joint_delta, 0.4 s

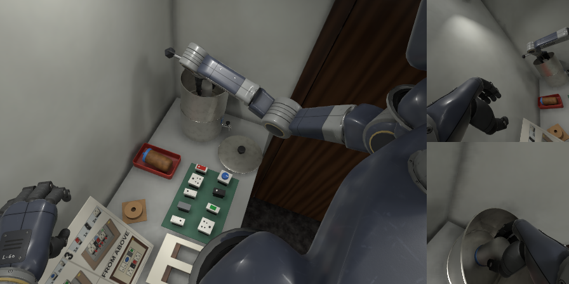R joints 1 55 -27 48 -15 -95 81, 650 -216 946, 0 0 -100, 39 -92 0, 44, tips 15 17 124, 21 75 125, 4 77 125, -12 68 121, -28 87 110. L joints 70 37 -4 119 88 -111 -26, 355 342 1184, 44 -25 -86, -74 43 -51, 43, tips 15 -18 124, 21 -76 125, 4 -76 125, -13 -77 122, -27 -79 110. Torso joints 653. Base. Camera 100 284 1638, 40 -43 -81, -64 -76 9

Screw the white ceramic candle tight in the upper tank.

R478530515439492476565485t502538487i499478494m501485496r501496499l500501500 L500500500500501500501500t500500500i500500500m500500500r500500500l500500500 B500500500
